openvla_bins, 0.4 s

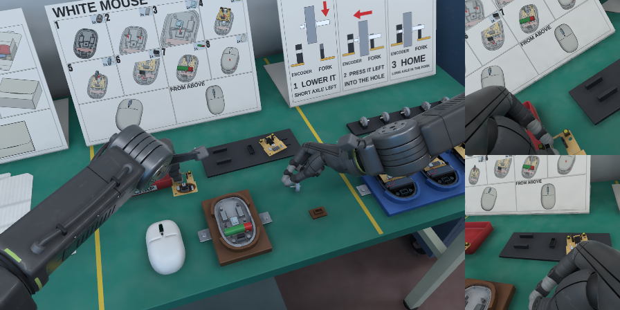R 103 46 670, -67 67 30, -24 -59 77, 0, tips 12 36 104, 15 43 105, 5 38 53, -9 36 47, -18 35 43. L -103 36 686, 23 60 77, 30 70 -64, 0, tips 13 -30 104, 14 -46 106, 6 -38 53, -9 -36 47, -18 -35 43. Camera 596, -3 -67 -74

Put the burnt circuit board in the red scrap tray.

128 128 128 128 128 128 0 128 128 128 128 128 128 128 128 128 128 128 128 128 128 128 85 114 147 128 128 128 0 128 128 128 128 128 128 128 128 128 128 128 128 128 128 128
